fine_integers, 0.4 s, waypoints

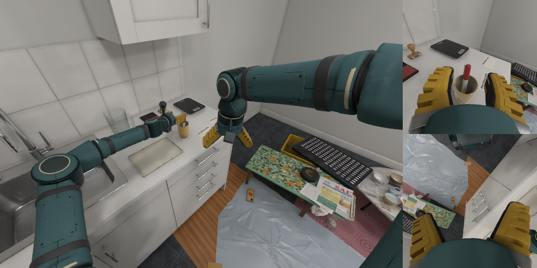R 459 -74 312, 0 0 -100, 0 100 0, 87. L 815 143 186, 90 -36 -26, -37 -93 0, 51. Camera 95 1 658, 77 1 -64, 1 -100 0
45896,-7368,31215,0,-31409,-9,8701,81546,14320,18649,22820,-4353,17511,5136

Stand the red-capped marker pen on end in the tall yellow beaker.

45882,-7358,31223,-1,-31416,-2,8699,78256,15772,20610,22796,-4379,17497,5003
